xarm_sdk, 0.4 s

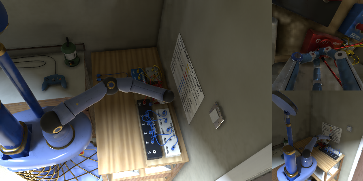R 681 226 845, 4 53 -85, 9 84 53, 2, tips 0 -2 142, 12 4 145, -12 4 145. Base. Camera 350 -536 2098, 12 55 -83, 99 -15 4
arm.set_servo_cartesian([681.0, 226.2, 845.5, 148.0, -0.6, 174.4])
arm.set_gripper_position(12)
arm.move_thumb(0.0, -1.8, 141.7)
arm.move_index(11.7, 4.1, 144.7)
arm.move_middle(-12.0, 4.2, 144.5)
base.move(0.0, 0.0, 0.0)

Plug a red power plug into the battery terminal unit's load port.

arm.set_servo_cartesian([681.7, 227.0, 845.2, 148.0, -0.6, 174.4])
arm.set_gripper_position(39)
arm.move_thumb(0.0, 6.3, 136.7)
arm.move_index(-12.3, -5.9, 128.7)
arm.move_middle(12.0, -5.8, 128.5)
base.move(0.1, 0.1, 0.0)
